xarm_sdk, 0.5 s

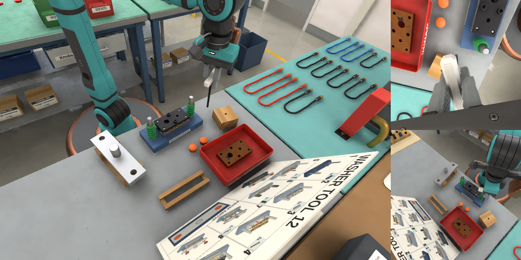R 511 250 198, 0 0 -100, -84 -55 0, 15. Camera 892 -63 575, -51 37 -77, 52 85 6
arm.set_servo_cartesian([510.8, 249.6, 198.0, -179.7, 0.0, -56.8])
arm.set_gripper_position(118)

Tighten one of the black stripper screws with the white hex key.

arm.set_servo_cartesian([502.0, 208.4, 199.2, -179.8, 0.1, -34.5])
arm.set_gripper_position(0)
